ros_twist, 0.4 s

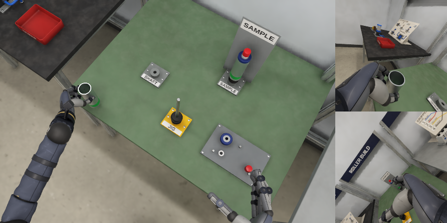R 455 131 457, 36 93 -10, 92 -38 -13, 96, tips 15 -12 123, 21 106 124, 4 106 125, -13 107 122, -28 104 102. L 412 716 135, 79 0 -61, 0 -100 0, 26, tips 15 -17 124, 15 -74 125, 7 -44 68, -10 -40 60, -21 -39 54. Camera 321 209 1052, 25 24 -94, 68 -73 0

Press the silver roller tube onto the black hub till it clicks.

right_twist: {linear: {x: 0.000, y: 0.000, z: 0.000}, angular: {x: 0.00, y: 0.00, z: 0.00}}
right_gripper: {position: 0.096}
right_thumb: {thumb_x: 0.000, thumb_y: 0.000, thumb_z: 0.000}
right_index: {index_x: 0.000, index_y: 0.000, index_z: 0.000}
right_middle: {middle_x: 0.000, middle_y: 0.000, middle_z: 0.000}
right_ring: {ring_x: 0.000, ring_y: 0.000, ring_z: 0.000}
right_little: {little_x: 0.000, little_y: 0.000, little_z: 0.000}
left_twist: {linear: {x: -0.002, y: 0.000, z: 0.022}, angular: {x: 0.00, y: 0.00, z: 0.00}}
left_gripper: {position: 0.012}
left_thumb: {thumb_x: 0.000, thumb_y: 0.000, thumb_z: 0.000}
left_index: {index_x: 0.000, index_y: 0.000, index_z: 0.000}
left_middle: {middle_x: 0.000, middle_y: 0.000, middle_z: -0.006}
left_ring: {ring_x: 0.000, ring_y: -0.002, ring_z: -0.003}
left_little: {little_x: -0.002, little_y: -0.003, little_z: -0.006}
